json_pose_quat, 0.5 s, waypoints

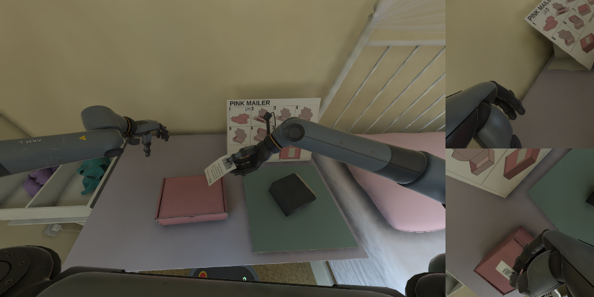R 442 -9 950, -25 96 -14, 4 -14 -99, 0, tips 19 39 123, 24 52 121, 6 50 118, -14 62 121. L 534 282 934, 8 -3 -100, -92 39 -9, 77, tips 12 16 120, 26 -76 125, 6 -79 125, -15 -74 121. Base. Head 3 48. Camera 129 4 1366, 67 4 -74, 5 -100 0
{"right": {"position": [0.442, -0.009, 0.950], "rotation": [0.650, -0.749, -0.098, 0.082], "gripper": 0.000, "thumb": [0.019, 0.039, 0.123], "index": [0.024, 0.052, 0.121], "middle": [0.006, 0.050, 0.118], "ring": [-0.014, 0.062, 0.121]}, "left": {"position": [0.534, 0.282, 0.934], "rotation": [0.025, -0.553, 0.832, -0.038], "gripper": 0.077, "thumb": [0.012, 0.016, 0.120], "index": [0.026, -0.076, 0.125], "middle": [0.006, -0.079, 0.125], "ring": [-0.015, -0.074, 0.121]}, "base": [0.000, 0.000, 0.000], "head": [0.052, 0.839]}

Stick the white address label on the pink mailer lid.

{"right": {"thumb": [0.020, 0.049, 0.119], "index": [0.024, 0.048, 0.118], "middle": [0.006, 0.047, 0.116], "ring": [-0.014, 0.063, 0.121]}, "left": {"position": [0.535, 0.283, 0.934], "index": [0.027, -0.076, 0.125], "middle": [0.006, -0.079, 0.126]}, "head": [0.055, 0.838]}
